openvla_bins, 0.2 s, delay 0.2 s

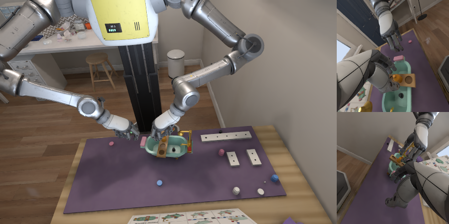R -195 113 822, 5 69 72, 99 7 -14, 57, tips 13 14 134, 26 87 136, 7 87 135, -11 44 71. L -22 103 786, 5 70 71, 92 -32 24, 36, tips 14 -24 134, 26 -76 136, 7 -77 136, -11 -44 71. Base. Camera 780, -5 -69 -72

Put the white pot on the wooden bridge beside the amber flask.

128 128 128 128 128 128 140 128 128 128 128 128 128 128 128 128 128 128 128 136 110 100 129 122 122 88 128 128 128 128 128 128 128 128 128 128 128 128 128 128 128
